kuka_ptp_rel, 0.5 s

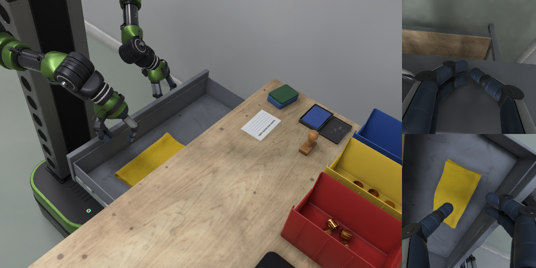R joints -12 -21 122 18 -57 156, 404 -118 922, 10 7 -99, -84 -52 -12, 48, tips 0 -33 146, 12 32 147, -12 32 147. L joints -40 -35 105 -48 -83 -27, 282 214 789, 49 0 -87, 0 100 0, 3, tips 0 10 146, 12 -10 147, -12 -10 147. Torso joints 726. Camera 1001 -556 1706, -40 57 -72, 75 65 10

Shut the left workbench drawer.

R: GRIP(48.3)
L: PTP_REL {A1 3.95, A2 2.21, A3 -2.55, A4 -3.49, A5 4.25, A6 0.94}
L: GRIP(3.5)
